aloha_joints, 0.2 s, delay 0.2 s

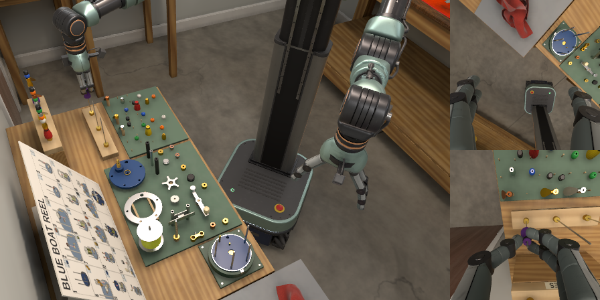R joints 17 43 64 41 -87 -69, 463 -569 128, 0 0 -100, 62 78 0, 4, tips 0 -11 146, 12 9 146, -12 10 147. L joints 55 0 57 0 -111 90, 657 237 311, 0 0 -100, 0 -100 0, 126, tips 0 75 145, 12 -74 147, -12 -74 147. Torso joints 880. Base. Camera 1242 185 1007, -63 -21 -75, -39 92 7
[0.952, -0.001, 0.993, -0.002, -1.944, 1.570, 1.00, 0.000, 0.075, 0.145, 0.012, -0.074, 0.147, -0.012, -0.074, 0.147, 0.289, 0.745, 1.114, 0.709, -1.511, -1.205, 0.03, 0.000, -0.011, 0.146, 0.012, 0.009, 0.146, -0.012, 0.010, 0.147, 0.880, 0.000, 0.000, 0.000]

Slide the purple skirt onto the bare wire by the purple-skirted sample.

[0.952, -0.001, 0.994, -0.002, -1.945, 1.570, 1.00, 0.000, 0.075, 0.145, 0.012, -0.074, 0.147, -0.012, -0.074, 0.147, 0.347, 0.657, 0.901, 0.625, -1.365, -1.298, 0.00, 0.000, -0.007, 0.144, 0.012, 0.006, 0.144, -0.012, 0.007, 0.145, 0.880, 0.000, 0.000, 0.000]
